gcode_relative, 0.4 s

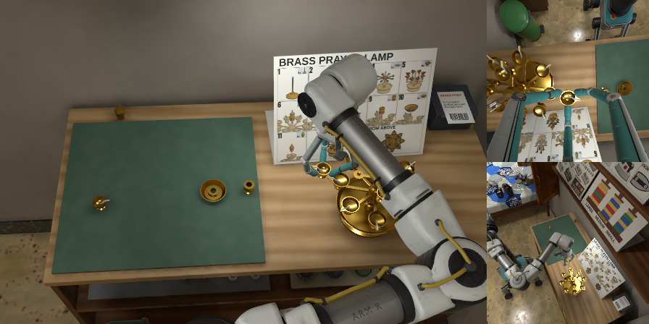R 490 -473 213, 0 0 -100, 59 81 0, 28, tips 0 -20 199, 18 10 199, -17 10 199. Base. Camera -124 -221 1183, 55 -6 -83, -7 -100 3

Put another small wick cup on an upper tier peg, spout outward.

G91 G1 X2.1 Y-56.9 Z18.0 A0.0 B0.0 C0.0 S14.4
M100 (thumb) 0.0 -2.1 1.0
M100 (index) 4.2 2.2 1.1
M100 (middle) -3.4 2.3 0.9
